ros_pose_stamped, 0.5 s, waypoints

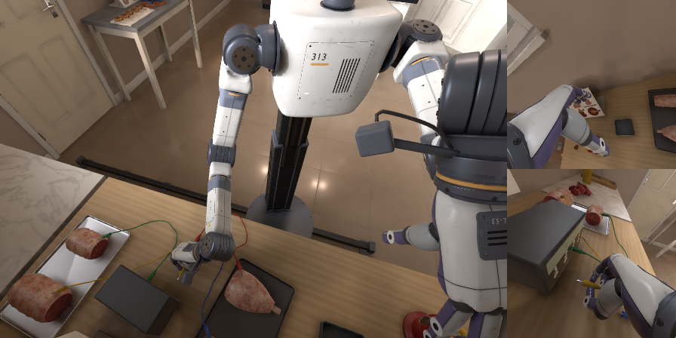R 453 -450 42, 27 -18 -94, -56 -83 0, 1, tips 18 34 106, 19 56 108, 7 44 67, -10 42 59, -22 41 54. L 623 -50 540, 0 0 -100, -100 0 0, 96, tips 15 12 123, 21 -106 124, 4 -106 125, -13 -107 122, -28 -104 102. Base. Camera 669 -250 848, -61 6 -79, 8 100 1
right_pose: {position: {x: 0.4533, y: -0.4497, z: 0.0417}, orientation: {x: 0.943, y: -0.287, z: 0.159, w: 0.048}}
right_gripper: {position: 0.0012}
right_thumb: {thumb_x: 0.0175, thumb_y: 0.0340, thumb_z: 0.1064}
right_index: {index_x: 0.0188, index_y: 0.0563, index_z: 0.1079}
right_middle: {middle_x: 0.0067, middle_y: 0.0440, middle_z: 0.0666}
right_ring: {ring_x: -0.0099, ring_y: 0.0418, ring_z: 0.0588}
right_little: {little_x: -0.0218, little_y: 0.0410, little_z: 0.0536}
left_pose: {position: {x: 0.6232, y: -0.0500, z: 0.5403}, orientation: {x: -0.707, y: 0.707, z: 0.000, w: 0.000}}
left_gripper: {position: 0.0960}
left_thumb: {thumb_x: 0.0150, thumb_y: 0.0120, thumb_z: 0.1231}
left_index: {index_x: 0.0211, index_y: -0.1056, index_z: 0.1242}
left_middle: {middle_x: 0.0040, middle_y: -0.1062, middle_z: 0.1253}
left_ring: {ring_x: -0.0126, ring_y: -0.1069, ring_z: 0.1215}
left_little: {little_x: -0.0282, little_y: -0.1044, little_z: 0.1022}
base: {forward: 0.0000, left: 0.0000, turn_left: 0.000}

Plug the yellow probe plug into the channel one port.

right_pose: {position: {x: 0.4585, y: -0.4513, z: 0.0359}, orientation: {x: 0.943, y: -0.289, z: 0.157, w: 0.044}}
right_gripper: {position: 0.0000}
right_thumb: {thumb_x: 0.0178, thumb_y: 0.0373, thumb_z: 0.1050}
right_index: {index_x: 0.0187, index_y: 0.0529, index_z: 0.1061}
right_middle: {middle_x: 0.0066, middle_y: 0.0441, middle_z: 0.0670}
right_ring: {ring_x: -0.0101, ring_y: 0.0413, ring_z: 0.0593}
right_little: {little_x: -0.0215, little_y: 0.0410, little_z: 0.0540}
left_pose: {position: {x: 0.6229, y: -0.0506, z: 0.5403}, orientation: {x: -0.707, y: 0.707, z: 0.000, w: 0.000}}
